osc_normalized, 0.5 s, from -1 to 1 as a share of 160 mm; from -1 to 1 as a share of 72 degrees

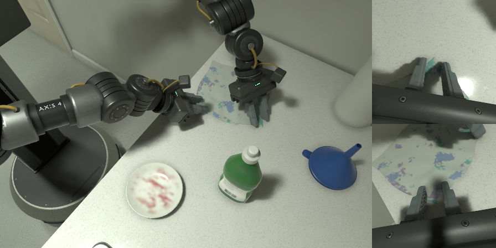R 611 292 16, 42 67 -61, 85 -53 0, 27. L 765 344 17, 53 -23 -81, -40 -92 0, 26. Camera 824 -94 651, -29 42 -86, 82 57 1

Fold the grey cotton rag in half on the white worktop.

[0.026, -0.003, 0.000, -0.002, 0.002, -0.001, 0.85, -0.023, -0.017, 0.000, 0.002, 0.004, 0.001, 0.85]
